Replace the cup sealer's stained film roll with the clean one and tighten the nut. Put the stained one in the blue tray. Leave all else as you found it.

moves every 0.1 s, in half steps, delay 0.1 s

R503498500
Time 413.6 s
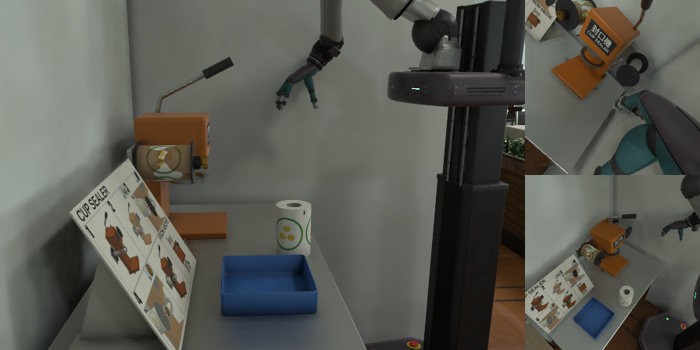C512 R528529643500600500404500474096t515488623i521606624m504606625r487607622l472604602e545422587

B500505500
B499516500
B497531499
B496545499
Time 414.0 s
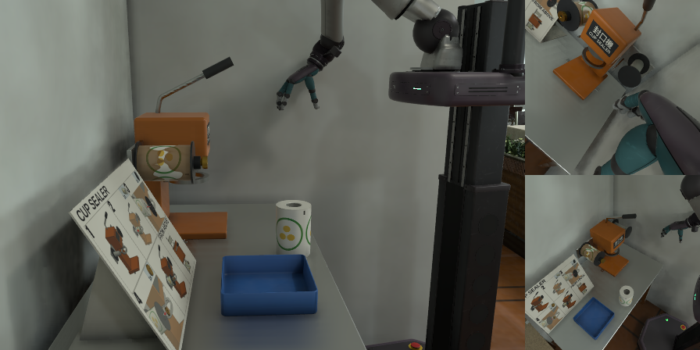C512 R529529639500600500404500474096t515488623i521606624m504606625r487607622l472604602e546422584

B495555500
B495558500
B496555499
B497547499
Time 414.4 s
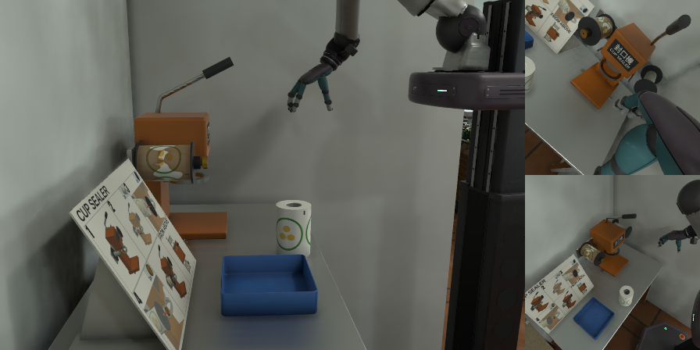C512 R538529616500600500404500474096t515488623i521606624m504606625r487607622l472604602e554421563

B497535499
B498519500
hold
hold
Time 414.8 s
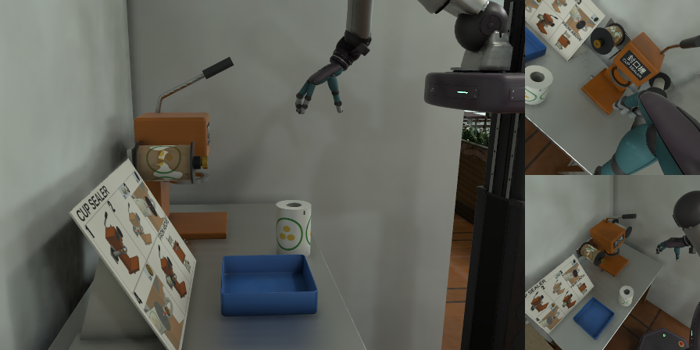C512 R542528604500600501403500474096t515488623i521606624m504606625r487607622l472604602e559422549

hold
hold
R504498496
hold
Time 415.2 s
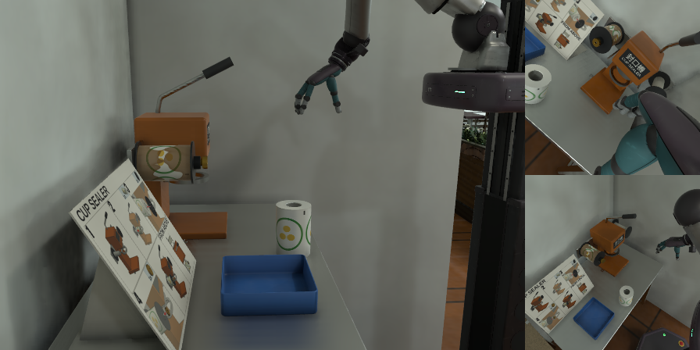C512 R541529605500600500403500474096t515488623i521606624m504606625r487607622l472604602e559422549

hold
hold
hold
Ri501500500r500494501l500499500
Ri502500500m501500500r500467498l502482507
